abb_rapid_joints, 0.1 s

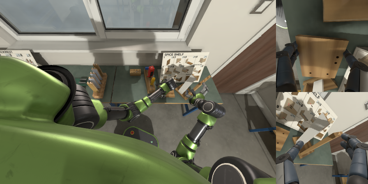R joints 9 -7 132 29 -91 23, 568 -223 252, 95 1 -32, 26 -62 74, 100, tips 0 -59 146, 12 58 146, -12 57 146. L joints -31 20 79 -32 -76 -125, 583 -18 46, 0 0 -100, 92 38 0, 113, tips 0 64 146, 12 -66 147, -12 -66 147. Torso joints 584. Base. Camera 93 25 831, 43 19 -88, 40 -92 0
T_ROB_R: MoveAbsJ [9.1,-6.5,132.0,29.0,-91.2,23.1], vmax, fine, tool0;
T_ROB_R: g_MoveTo 99.6;
T_ROB_R: Set_thumb [0.0,-59.1,145.6];
T_ROB_R: Set_index [11.5,57.8,146.5];
T_ROB_R: Set_middle [-11.5,57.4,146.3];
T_ROB_L: MoveAbsJ [-31.4,20.5,79.5,-32.5,-76.1,-125.0], vmax, fine, tool0;
T_ROB_L: g_MoveTo 113.0;
T_ROB_L: Set_thumb [0.0,64.0,145.8];
T_ROB_L: Set_index [11.5,-66.3,146.8];
T_ROB_L: Set_middle [-11.5,-66.1,146.7];
Set_torso [584.4];
Set_base [0.0,0.0,0.0];

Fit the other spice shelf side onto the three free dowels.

T_ROB_R: g_MoveTo 100.0;
T_ROB_R: Set_thumb [0.0,-59.3,145.5];
T_ROB_R: Set_index [11.5,58.2,146.4];
T_ROB_R: Set_middle [-11.5,57.8,146.3];
T_ROB_L: MoveAbsJ [-31.4,20.8,81.5,-32.1,-78.0,-126.3], vmax, fine, tool0;
T_ROB_L: g_MoveTo 98.4;
T_ROB_L: Set_thumb [0.0,17.1,144.7];
T_ROB_L: Set_index [11.5,-26.2,148.8];
T_ROB_L: Set_middle [-11.5,-24.9,147.8];
Set_base [0.0,0.1,0.0];
